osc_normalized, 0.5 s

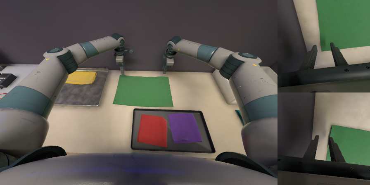R 766 -197 71, 16 0 -99, -99 1 -16, 34. L 748 152 72, 0 0 -100, -100 1 0, 45. Base. Camera 129 2 661, 56 2 -83, 3 -100 0

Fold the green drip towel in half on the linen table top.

[-0.165, -0.014, -0.165, -0.005, 0.195, 0.017, 0.17, -0.013, -0.029, -0.166, -0.001, 0.029, -0.058, 0.17, 0.000, 0.000, 0.000]
